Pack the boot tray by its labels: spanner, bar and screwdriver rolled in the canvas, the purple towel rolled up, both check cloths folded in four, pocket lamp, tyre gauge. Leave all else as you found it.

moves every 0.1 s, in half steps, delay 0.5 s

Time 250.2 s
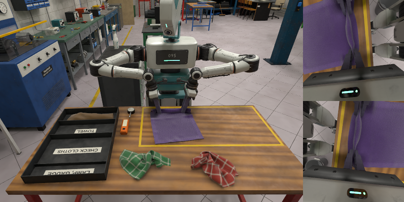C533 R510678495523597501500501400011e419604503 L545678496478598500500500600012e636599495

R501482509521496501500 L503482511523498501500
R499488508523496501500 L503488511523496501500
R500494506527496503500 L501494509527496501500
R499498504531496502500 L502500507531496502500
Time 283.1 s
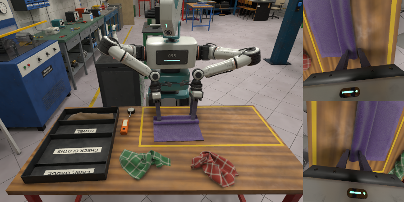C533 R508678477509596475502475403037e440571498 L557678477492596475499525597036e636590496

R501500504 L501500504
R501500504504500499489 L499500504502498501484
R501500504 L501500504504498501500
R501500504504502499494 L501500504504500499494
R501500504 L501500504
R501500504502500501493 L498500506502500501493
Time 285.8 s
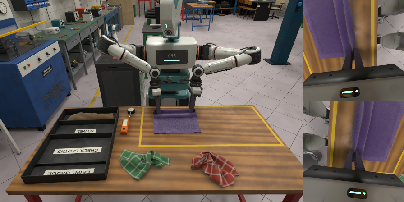C533 R508676490509599489501489401009e438570499 L558676491491599490498510600009e637589497

R499484485523500499500 L501484485523500499500
R501482477525500500500 L501484479523500499500
R501484473525500502500 L501484473525500500500
R499486470525500502500 L500486468525500500500
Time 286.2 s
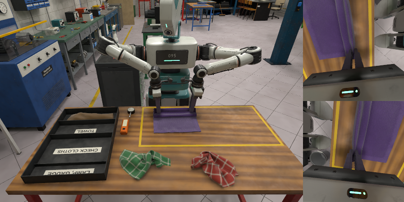C533 R508672489508600503501503400009e437571499 L558673490491600504499496600009e637589498

R500490468525500500500 L498490468523500499500
R498496468525500500500 L498496470523500501500
R498502470523500501500 L499500470523500501500
R498506468521500501500 L502506469523500499500
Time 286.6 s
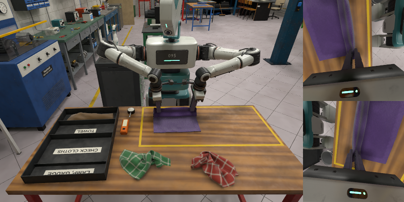C533 R508668485508597523501523403009e437576497 L558669486491597524499476597009e635590496

R499508466521500501500 L501510466522500499500
R498510468521500501500 L500512468519500500500
R499512472518500502500 L501512473517500499500
R499514477516500501500 L500514475515500499500
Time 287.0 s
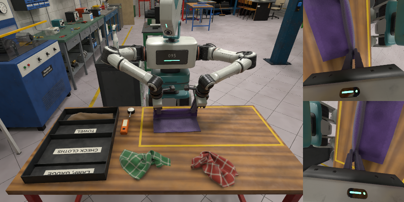C533 R508666479508592539501539408009e443582492 L557667480490591540499460592009e629594491

R497518478515500501500 L499516477515500499500
R498520480514500503500 L500518481515500501500
R500522481512498502500 L501518484513502500500
R501518485510498501500 L503516486511502499500
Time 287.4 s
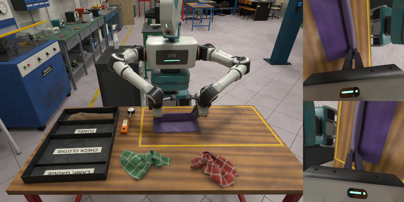C533 R508668471508583555501556417009e452591487 L557668472490582556499444583009e620599486

R499514491508500501500 L499512489509500499500
L500506494
R498502499502500501500
hold
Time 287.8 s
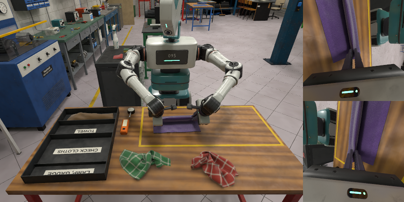C533 R508671466508577564500564423009e463600484 L557671468490576564499435576009e610605483

hold
R499500502500500500515 L501500503500500500514
R501498504500500500512 L501498503500500500512
R501496504 L501496503
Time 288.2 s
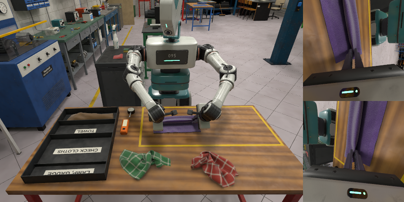C533 R508674464507573568500568427009e471606484 L557674465490572569499431572009e602609482

R499496502 L501496504501500498513
R501494496 L499496497
R501494490 L497494489500500500500
R500494481 L498494480
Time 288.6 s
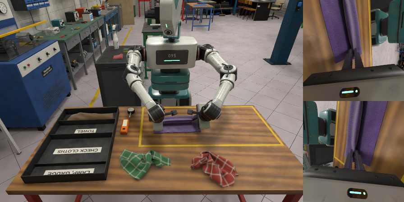C533 R508674464507573568500568427009e471606484 L557674466490572569499431572009e603609482

R499494478502498501504 L499494477
R499496489504498501500e557512506 L500494481
R500496494502500501500e542494506 L500494487
R501490485494500500506e516472503 L499492491496500499505e496488501
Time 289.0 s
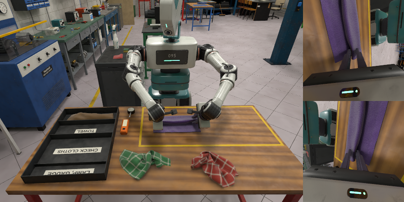C533 R508673464507573568500568427021e470606484 L557673466490572568498431572021e603608482

R501488485485500499500 L500492494487500500500
R498490493479500499500 L501492496479500499500
R498492499477500501500e437408506 L500494500475500500500
R500486500470500501503e426412513 L499488502470500501500
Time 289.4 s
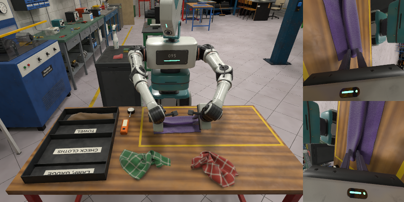C533 R508672461507572569501570428021e480609484 L557671461490572569498431572022e597609482

R499484502465500499506e419416521 L501484504465500499505
R500484506463500498500e419428528 L500486506462500500500
R501490509463500498500e425446530 L499490508464500501500
R501496515465500499500e433456530 L499496515466500501500
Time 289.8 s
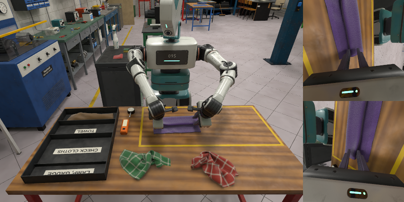C533 R508670459507579561501561420027e477596484 L557670460491579560498440580027e602604482

R502502526466500499503e441464531 L499502523466500499504
R502504537466500499500e447468533 L499502534468500500500
R502504545468500500500e453470533 L501504540468500500500
R501504547468500500500e462472532 L502504545468500500500
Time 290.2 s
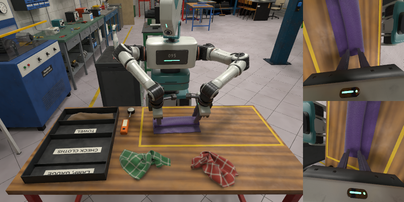C533 R508667460507591541501541409033e461579488 L557668461492591540498460592032e617594486

R501504542468500500504e470474528 L501504542468500500504
R499504534469500498500e478480522 L499502534468500500500
R501502523471500499500e487486515 L499502521471500499500
R500500513484500499500 L501502511484502499500
